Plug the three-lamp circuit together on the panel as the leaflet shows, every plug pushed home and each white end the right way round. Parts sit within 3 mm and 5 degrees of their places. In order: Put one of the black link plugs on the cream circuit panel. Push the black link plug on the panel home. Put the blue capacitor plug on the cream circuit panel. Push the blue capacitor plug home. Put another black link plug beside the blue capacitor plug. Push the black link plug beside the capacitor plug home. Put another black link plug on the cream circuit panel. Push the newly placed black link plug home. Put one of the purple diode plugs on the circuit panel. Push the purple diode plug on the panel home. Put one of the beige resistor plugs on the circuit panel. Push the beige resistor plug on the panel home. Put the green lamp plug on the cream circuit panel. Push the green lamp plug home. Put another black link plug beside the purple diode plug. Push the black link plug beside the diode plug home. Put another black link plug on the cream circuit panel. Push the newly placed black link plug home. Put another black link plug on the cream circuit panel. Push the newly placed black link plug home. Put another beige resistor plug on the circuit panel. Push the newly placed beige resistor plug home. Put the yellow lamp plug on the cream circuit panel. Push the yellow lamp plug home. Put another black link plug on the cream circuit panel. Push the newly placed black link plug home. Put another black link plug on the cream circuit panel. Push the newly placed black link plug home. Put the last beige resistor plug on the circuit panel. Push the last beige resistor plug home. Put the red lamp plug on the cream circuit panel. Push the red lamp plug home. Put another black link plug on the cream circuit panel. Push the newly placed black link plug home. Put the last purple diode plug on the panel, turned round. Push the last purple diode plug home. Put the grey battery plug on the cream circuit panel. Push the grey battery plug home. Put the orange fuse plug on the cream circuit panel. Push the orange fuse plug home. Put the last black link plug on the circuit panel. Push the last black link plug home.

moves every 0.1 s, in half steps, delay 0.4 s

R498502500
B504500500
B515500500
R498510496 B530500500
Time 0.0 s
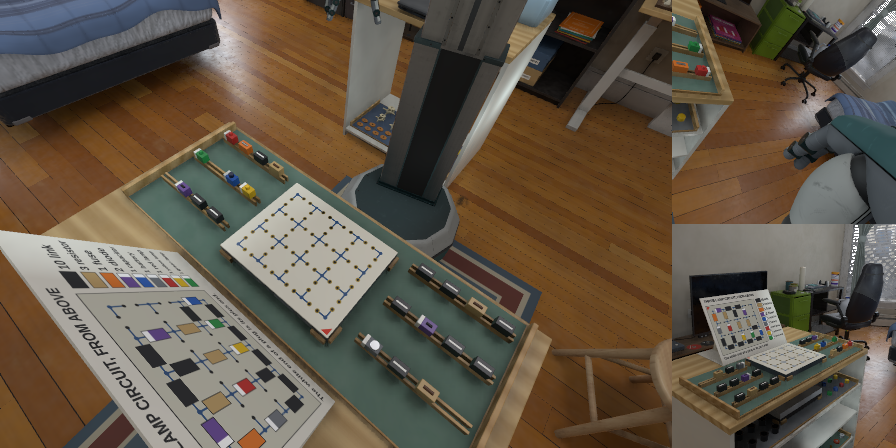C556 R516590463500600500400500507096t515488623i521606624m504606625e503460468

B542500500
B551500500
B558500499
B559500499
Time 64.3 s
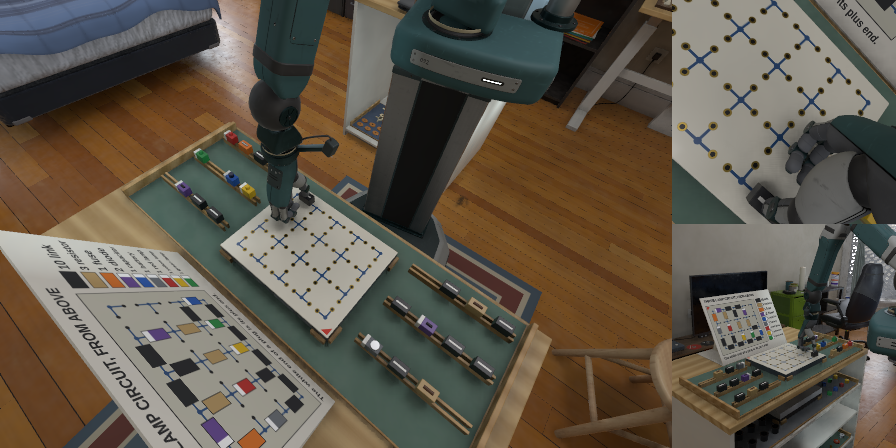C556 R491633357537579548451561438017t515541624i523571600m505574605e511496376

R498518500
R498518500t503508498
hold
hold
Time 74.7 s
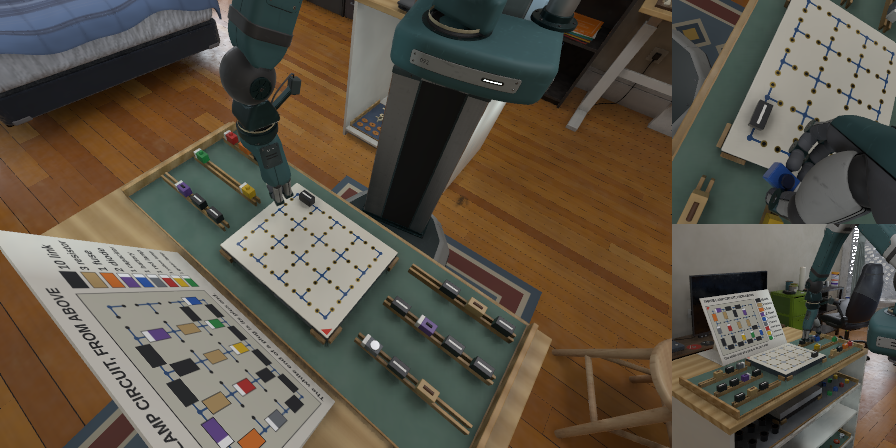C556 R474624363465580550546560435010t517549621i523573600m505575605e513490381

R512508497500484500500
R510512497500488500500
R506514497500492500500
R504520498500494500500
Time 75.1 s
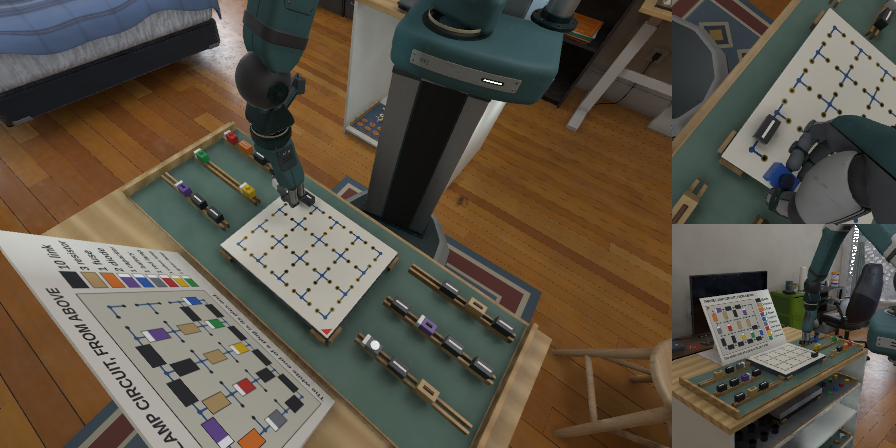C556 R477624361457580542557560444010t517549621i523573600m505575605e515489380

R504528498
R504532498
R502536500
R500532502
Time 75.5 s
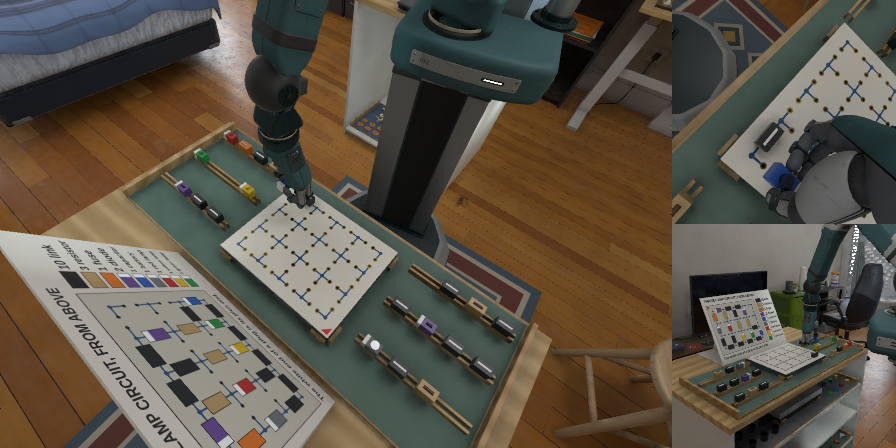C556 R479625360453580538561560449010t517549621i523573600m505575605e516490379

R500528502
R500520500
R500514500
hold
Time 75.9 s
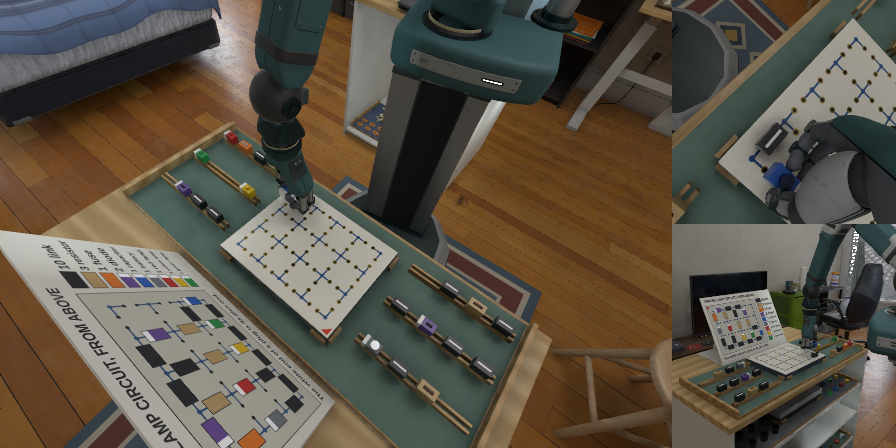C556 R479631360453580538562560450010t517549621i523573600m505575605e513494377

hold
hold
R500508500500498500500
R500508498500496500500
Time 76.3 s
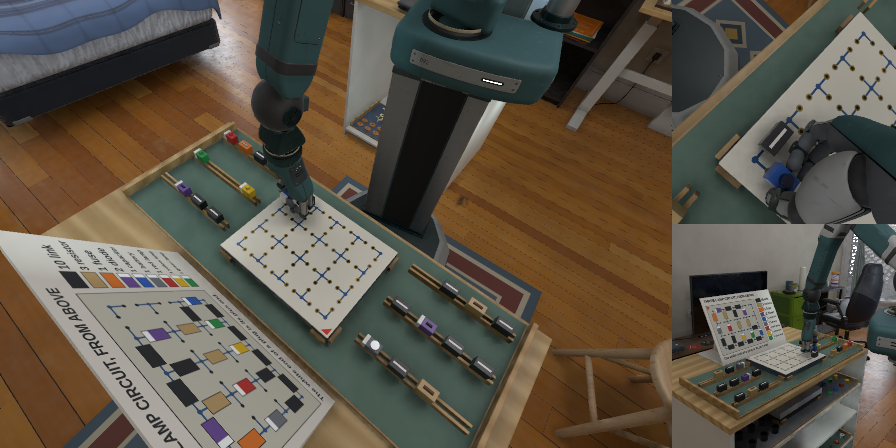C556 R479633360453580538562560450010t517549621i523573600m505575605e513495376

hold
R500510500
R500512500
R500512500
R500514500
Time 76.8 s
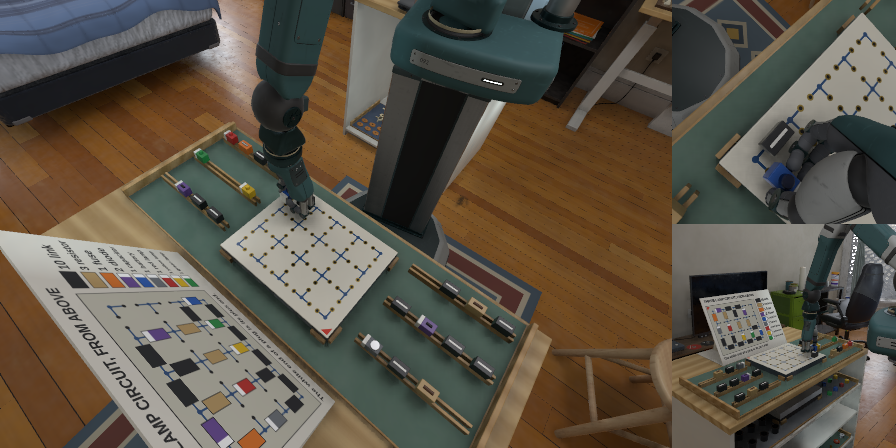C556 R479633359452580537563560451010t517549621i523573600m505575605e513495376

R500514500
R498512500
hold
R500510500
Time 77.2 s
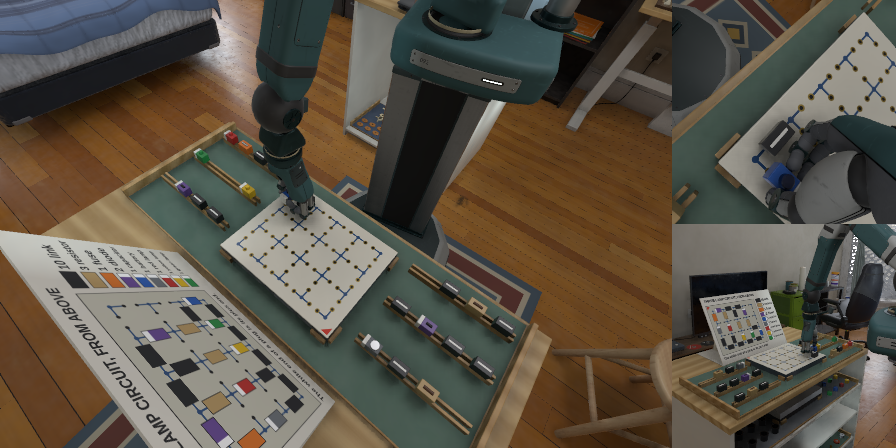C556 R479633359452580537563560451010t517549621i523573600m505575605e512496375

hold
hold
hold
Rt497487504i500499500m500499500
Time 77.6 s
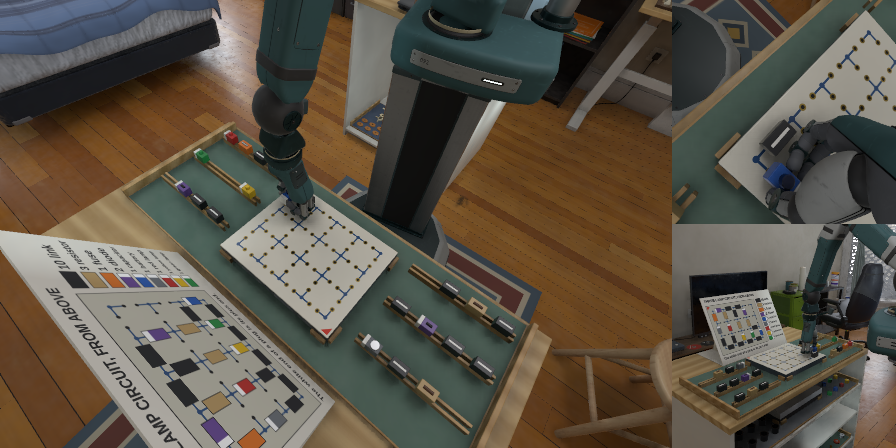C556 R479634359452580537563560451010t517549621i523573599m505575604e512496375

Rt497486504
Rt497486504i500501500m500501500
Rt499493502i500501500m500501500
Rt500501500
Rt501504499
